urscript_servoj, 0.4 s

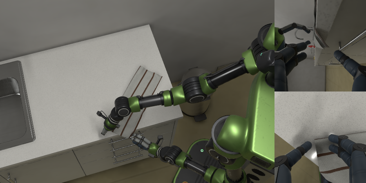R joints -38 42 45 22 -53 113, 640 215 41, 33 -8 -94, 0 -100 9, 34, tips 0 -26 145, 12 25 147, -12 25 147. L joints -6 -26 96 -11 -23 14, 485 203 -12, 100 0 -3, -3 0 -100, 55, tips 0 37 145, 12 -35 147, -12 -35 147. Torso joints 737. Camera 148 768 1951, 21 -38 -90, -88 -48 -1
servoj([-0.6687, 0.7319, 0.7814, 0.3792, -0.9296, 1.9674]) # right
rq_move(187) # right
set_thumb([0.000, -0.026, 0.145]) # right
set_index([0.012, 0.025, 0.147]) # right
set_middle([-0.012, 0.025, 0.147]) # right
servoj([-0.1015, -0.4456, 1.6815, -0.1836, -0.4045, 0.2380]) # left
rq_move(143) # left
set_thumb([0.000, 0.037, 0.145]) # left
set_index([0.012, -0.035, 0.147]) # left
set_middle([-0.012, -0.035, 0.147]) # left
set_torso([0.737])

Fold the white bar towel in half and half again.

servoj([-0.6664, 0.7430, 0.7212, 0.3953, -0.8848, 1.9413]) # right
rq_move(186) # right
servoj([-0.1050, -0.3732, 1.6350, -0.2077, -0.4378, 0.2590]) # left
rq_move(137) # left
set_thumb([0.000, 0.039, 0.145]) # left
set_index([0.012, -0.037, 0.147]) # left
set_middle([-0.012, -0.037, 0.147]) # left
